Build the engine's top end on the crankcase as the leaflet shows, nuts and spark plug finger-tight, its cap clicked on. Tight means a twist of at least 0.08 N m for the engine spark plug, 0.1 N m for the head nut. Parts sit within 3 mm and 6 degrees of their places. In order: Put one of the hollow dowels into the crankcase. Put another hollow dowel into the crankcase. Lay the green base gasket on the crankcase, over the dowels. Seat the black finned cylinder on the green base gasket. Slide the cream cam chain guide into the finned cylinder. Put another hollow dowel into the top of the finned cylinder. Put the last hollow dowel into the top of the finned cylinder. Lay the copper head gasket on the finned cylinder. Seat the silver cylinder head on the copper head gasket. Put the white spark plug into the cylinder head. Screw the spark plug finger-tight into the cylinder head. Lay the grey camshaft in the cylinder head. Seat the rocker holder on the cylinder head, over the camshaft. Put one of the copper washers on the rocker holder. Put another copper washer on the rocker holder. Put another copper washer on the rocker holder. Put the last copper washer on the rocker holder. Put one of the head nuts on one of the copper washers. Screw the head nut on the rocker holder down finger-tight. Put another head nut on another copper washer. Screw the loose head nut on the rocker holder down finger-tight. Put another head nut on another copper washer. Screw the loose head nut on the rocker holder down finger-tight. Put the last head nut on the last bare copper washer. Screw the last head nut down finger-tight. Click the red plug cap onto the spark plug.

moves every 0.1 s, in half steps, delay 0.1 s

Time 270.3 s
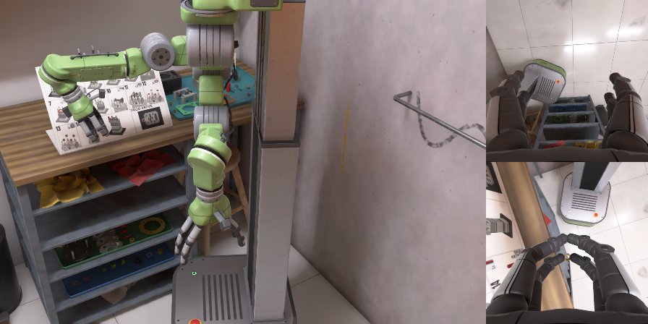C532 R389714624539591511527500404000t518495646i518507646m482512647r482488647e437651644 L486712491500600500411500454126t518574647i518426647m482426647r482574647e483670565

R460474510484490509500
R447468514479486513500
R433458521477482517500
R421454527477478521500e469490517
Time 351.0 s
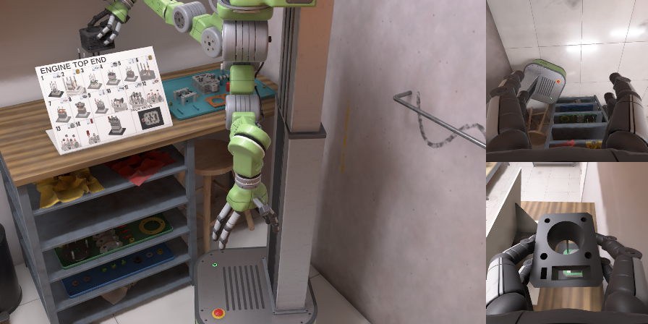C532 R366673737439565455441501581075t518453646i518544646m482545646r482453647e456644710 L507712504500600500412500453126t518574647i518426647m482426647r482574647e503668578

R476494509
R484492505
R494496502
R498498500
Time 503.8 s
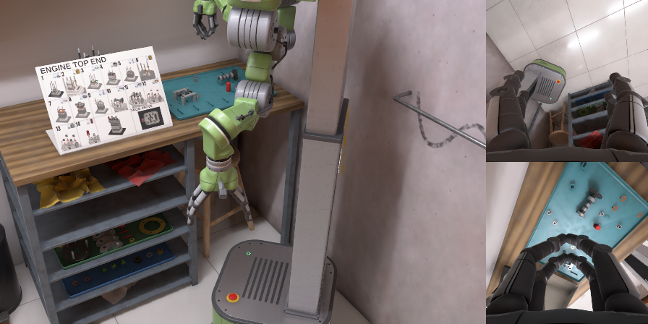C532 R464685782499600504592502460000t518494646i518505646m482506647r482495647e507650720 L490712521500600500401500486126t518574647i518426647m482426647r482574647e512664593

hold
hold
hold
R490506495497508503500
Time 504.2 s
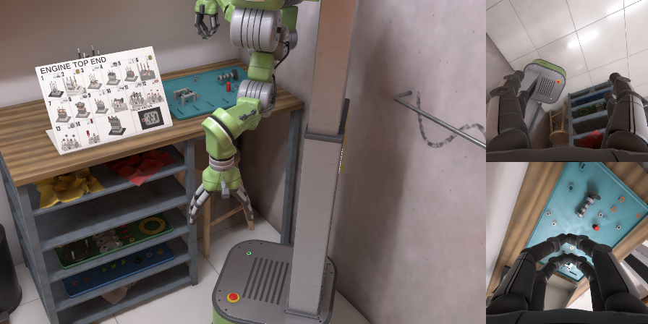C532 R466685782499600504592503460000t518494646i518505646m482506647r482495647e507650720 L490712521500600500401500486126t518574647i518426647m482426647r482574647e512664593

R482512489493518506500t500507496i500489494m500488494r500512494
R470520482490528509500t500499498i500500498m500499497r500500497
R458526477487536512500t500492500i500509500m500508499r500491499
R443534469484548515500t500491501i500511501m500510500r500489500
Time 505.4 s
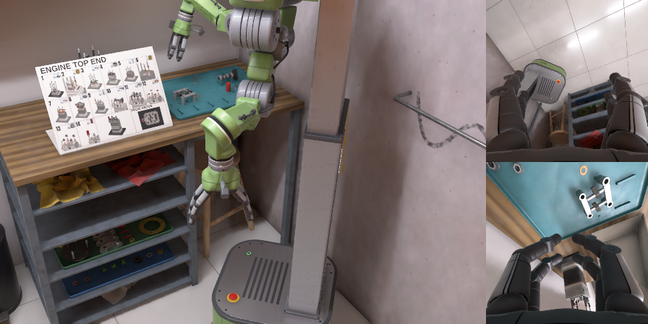C532 R431704764470593480514483402016t518484647i518516647m482516646r482484647e501652719 L490712521500600500401500486126t518574647i518426647m482426647r482574647e512664593

R440526460463568503500
R442522461461566503500
R447520462461564503500
R450518461459564502500
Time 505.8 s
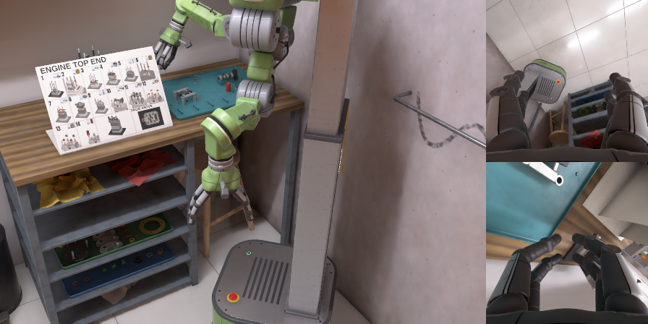C532 R418709756456586474468458415016t518484647i518516647m482516646r482484647e499654717 L490712521500600500401500486126t518574647i518426647m482426647r482574647e512664593

R452516460456562501500
R454516459456560499500
R459514460454560499500
R461512460452560500500
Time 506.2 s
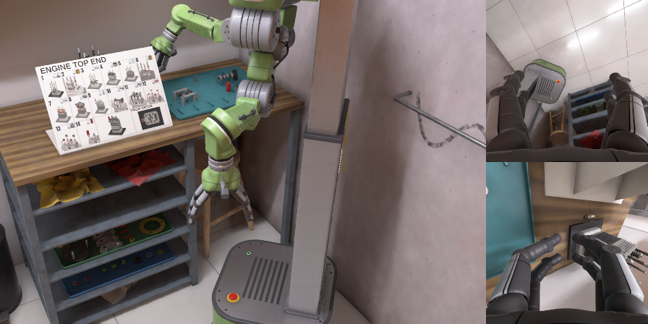C532 R407713748445578471437438454016t518484647i518516647m482516646r482484647e498656714 L490712521500600500401500486126t518574647i518426647m482426647r482574647e512664593

R463510461449558499500
R465510460448554499500
R468508462448552499500e505522482
R471510461445550498500e506524479
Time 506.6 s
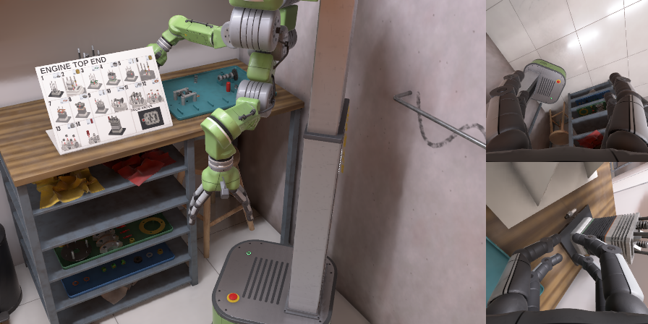C532 R398715740433568470427432508016t518484647i518516647m482516646r482484647e499658711 L490712521500600500401500486126t518574647i518426647m482426647r482574647e512664593

R471508461443548498500e505516482
R471508461443546496500e501506483
R473510460443544496500e501516483
R471512461447538497500
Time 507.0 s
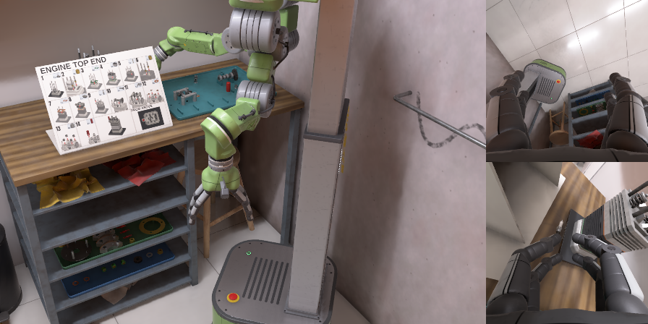C532 R391717732424558470437448558016t518484647i518516647m482516646r482484647e499661707 L490712521500600500401500486126t518574647i518426647m482426647r482574647e512665593

R470516463455532497500
R469514467468522499500
R470518471481514499500
R472516477492506500500
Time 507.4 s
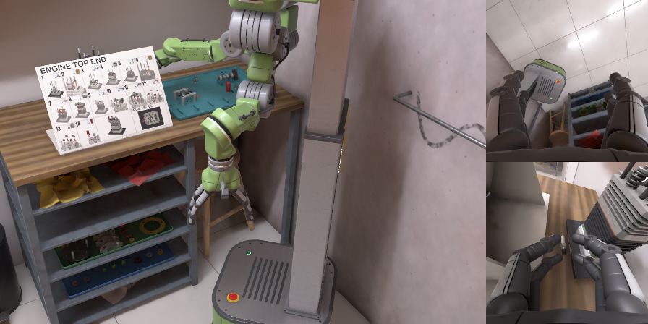C532 R384720724419550471454474585016t518484647i518516647m482516646r482484647e497664704 L490712521500600500401500486126t518574647i518426647m482426647r482574647e512665593

R478512482
R481508485
R481508487
R481510487
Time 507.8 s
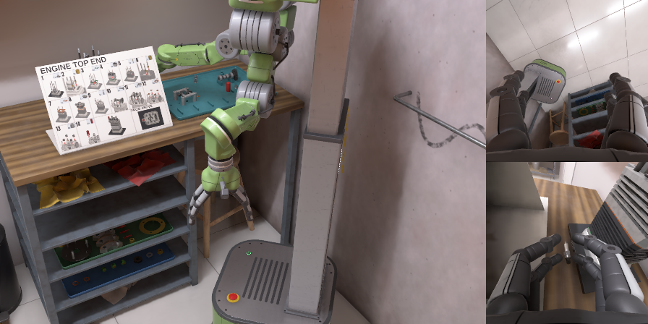C532 R378723720418549471456477587016t518484647i518516647m482516646r482484647e493664704 L490712521500600500401500486126t518574647i518426647m482426647r482574647e512665593

R486508488
R492504494500502500500
hold
hold
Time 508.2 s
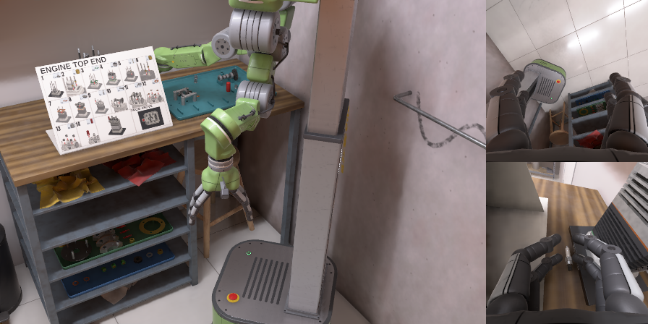C532 R375726718418549471456477587016t518484647i518516647m482516646r482484647e490665704 L490712521500600500401500486126t518574647i518426647m482426647r482574647e512665593

hold
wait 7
R504498501
hold
hold
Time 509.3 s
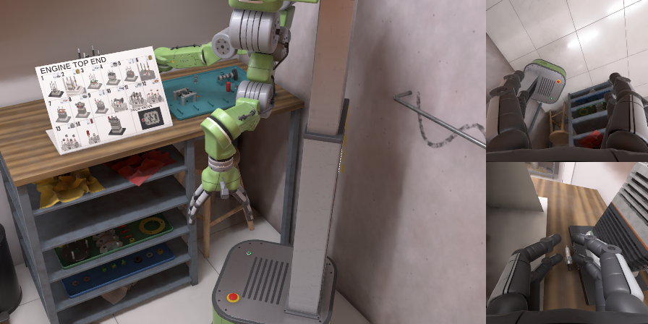C532 R375725718418549472456477587016t518484647i518516647m482516646r482484647e490665704 L490712521500600500401500486126t518574647i518426647m482426647r482574647e512665593

hold
R496508501t500501500i500499500m500499500r500501500
R489520503500498500500
R483526505
R483526507
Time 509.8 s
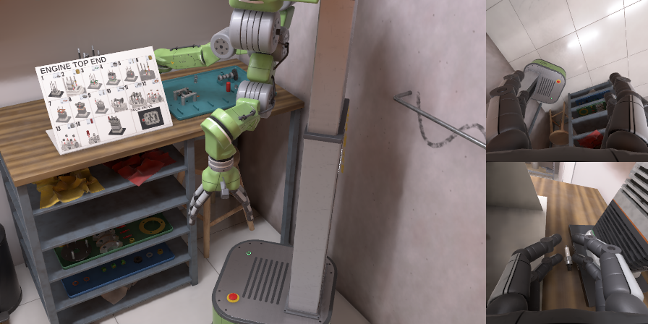C532 R374728718418549471456477587015t518485647i518515647m482516646r482485647e488665705 L490712521500600500401500486126t518574647i518426647m482426647r482574647e512665593

R489522503
R494516502
R499510498
R502506499
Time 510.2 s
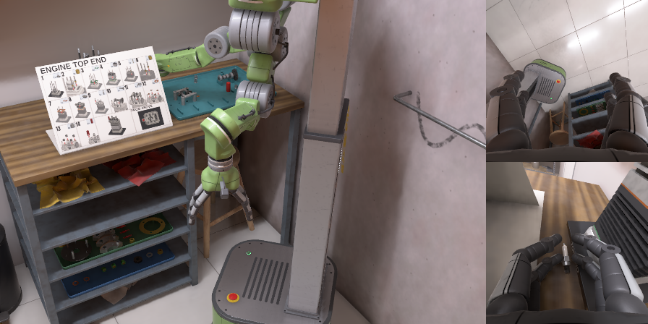C532 R371733719418549471455477587014t518485646i518515647m482515646r482485647e483665707 L490712521500600500401500486126t518574647i518426647m482426647r482574647e512665593

hold
hold
R502502499
hold
Rm500501501
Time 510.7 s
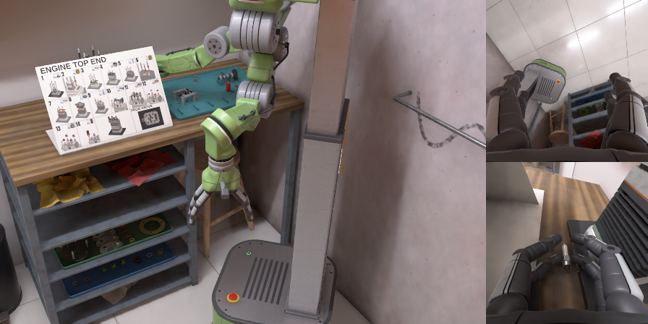C532 R371733719418549471456477587014t518485646i518515647m482514646r482485647e483666707 L490712521500600500401500486126t518574647i518426647m482426647r482574647e512665593

hold
Rt500503500i500497500m500499501r500503500
Rt500505500i500494500m500496500r500505500
Rm500495500r500505500
Rt500505500i500494500m500495500r500505500
Rt500505500i500494500m500501500r500501500
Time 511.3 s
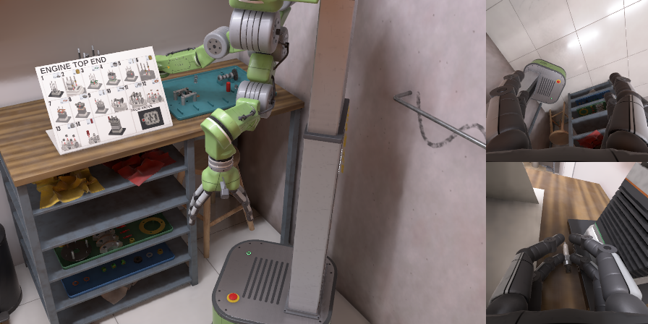C532 R371734719418549471456477587004t518490646i518510647m482511647r482488647e483666707 L490712521500600500401500486126t518574647i518426647m482426647r482574647e512665593

Rt500505500i500495499m500501499r500500499
Rt500501499m500496498r500505498
Rt500503498i500494497m500491498r500509497
Ri500494497m500491498
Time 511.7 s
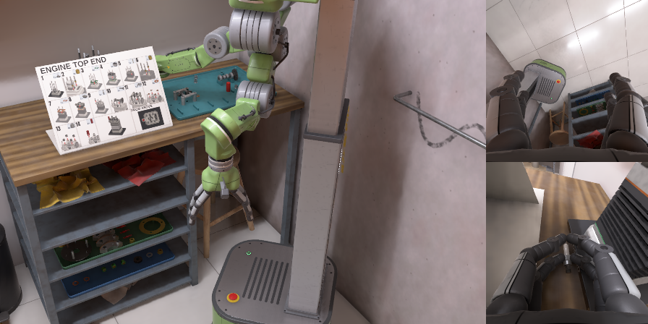C532 R371734719418549471456477587000t518493647i518507647m482512646r482489647e483666707 L490712521500600500401500486126t518574647i518426647m482426647r482574647e512665593

hold
Rm500492497
hold
hold
R509500502
